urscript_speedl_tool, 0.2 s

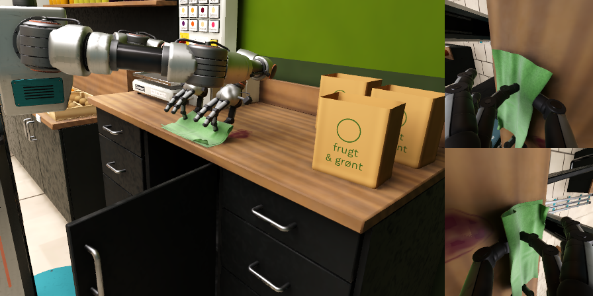R -7 343 1143, -37 89 -25, -67 -45 -60, 0, tips 0 -10 145, 23 78 145, 0 6 147, -23 82 144. L -123 341 1280, -31 90 -32, 70 44 56, 0, tips 0 11 145, 23 -78 145, 0 -6 148, -23 -77 145. Base. Camera 1264, 1 34 94, 100 -2 0

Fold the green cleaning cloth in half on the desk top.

speedl(in_tool([0.003, -0.143, -0.026, -0.02, -0.01, 0.00]), a=5) # right
rq_move(254) # right
set_thumb([0.000, 0.000, 0.000]) # right
set_index([0.000, 0.000, 0.000]) # right
set_middle([0.000, 0.000, 0.000]) # right
set_ring([0.000, 0.000, 0.000]) # right
speedl(in_tool([0.000, 0.142, -0.025, 0.00, 0.00, 0.00]), a=5) # left
rq_move(255) # left
set_thumb([0.000, 0.000, 0.000]) # left
set_index([0.000, 0.000, 0.000]) # left
set_middle([0.000, 0.000, 0.000]) # left
set_ring([0.000, 0.000, 0.000]) # left
set_base([0.000, 0.000, 0.00])
